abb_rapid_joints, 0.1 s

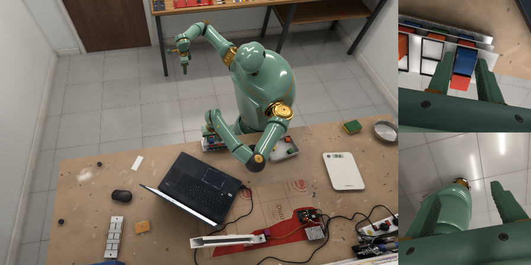R joints 137 88 -96 128 -126 135 9, 399 -389 911, 0 0 -100, -29 -96 0, 68. L joints 111 37 -82 119 137 -121 17, 472 132 859, 1 1 -100, 96 -29 0, 31. Torso joints 141. Base. Camera 837 717 2036, -23 -47 -85, -90 44 0
T_ROB_R: MoveAbsJ [136.8,87.8,-96.0,127.9,-125.7,134.7,8.7], vmax, fine, tool0;
T_ROB_R: g_MoveTo 68.3;
T_ROB_L: MoveAbsJ [111.2,37.4,-81.9,119.3,136.9,-121.3,17.2], vmax, fine, tool0;
T_ROB_L: g_MoveTo 30.8;
Set_torso [140.8];
Set_base [0.0,0.0,0.0];

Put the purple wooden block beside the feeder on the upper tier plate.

T_ROB_R: MoveAbsJ [136.8,87.7,-96.0,127.9,-125.6,134.7,8.8], vmax, fine, tool0;
T_ROB_L: MoveAbsJ [115.8,39.2,-81.9,119.1,142.5,-123.0,16.7], vmax, fine, tool0;
Set_base [-0.1,0.0,0.0];
